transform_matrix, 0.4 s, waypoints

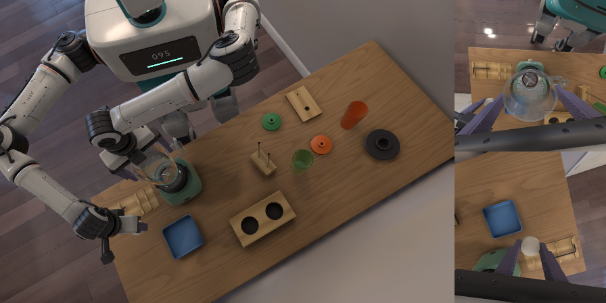R 531 -249 168, 0 0 -100, -15 -99 0, 44. L 378 -119 321, 0 0 -100, -47 88 0, 119. Base. Camera 657 135 1067, -32 -4 -95, 22 97 -11
right matrix: 0.988 -0.154 -0.001 0.531 -0.154 -0.988 0.002 -0.249 -0.002 -0.002 -1.000 0.168; gripper: 0.044
left matrix: -0.885 -0.467 -0.002 0.378 -0.467 0.885 0.002 -0.119 0.001 0.003 -1.000 0.321; gripper: 0.119
base: 0.000 0.000 0.000

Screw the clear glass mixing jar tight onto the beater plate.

right gripper: 0.035
left matrix: -0.976 0.218 0.001 0.377 0.218 0.976 0.004 -0.118 0.000 0.004 -1.000 0.315; gripper: 0.109
base: 0.000 0.000 0.001
